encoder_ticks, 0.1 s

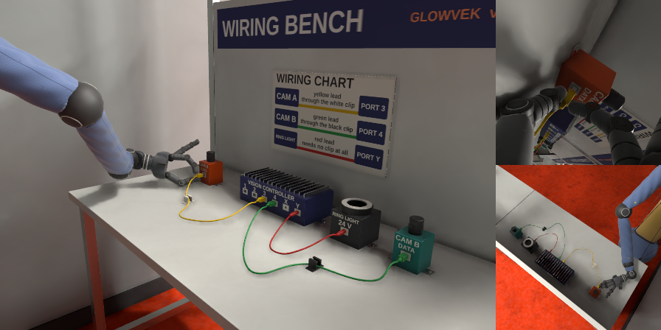R joints 58 17 -110 63 45 -78 53, 1016 -167 54, 83 -50 -24, 43 31 85, 69, tips 0 -30 180, 15 127 155, -15 -4 165. Torso joints 931. Base. Camera 184 -1449 518, 63 73 -28, 76 -65 1
2706,2239,799,2768,2556,1161,2649,69,0,-30,180,15,127,155,-15,-4,165,931,0,0,2048

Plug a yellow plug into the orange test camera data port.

2709,2246,792,2772,2556,1177,2645,54,0,-18,177,15,127,155,-15,-16,158,931,0,0,2048
